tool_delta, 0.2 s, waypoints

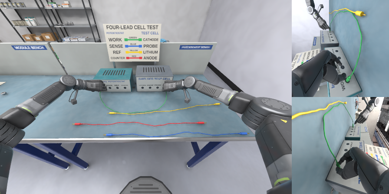R 155 471 583, -2 72 70, -100 0 -3, 1, tips 16 36 123, 16 59 124, 7 45 63, -10 43 56, -22 42 51. L -318 449 559, -1 70 71, -100 0 -1, 16, tips 15 -25 124, 15 -68 125, 7 -44 74, -10 -40 66, -22 -39 60. Base. Head 0 40. Camera 522, 0 68 73, 100 0 0

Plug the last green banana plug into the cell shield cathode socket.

R498501502500499501499t500507498i501491497m500500500r500499501l500500500 L500500499500500500499t500500500i500501500m499500500r500500499l500500500 B500499500 E502500
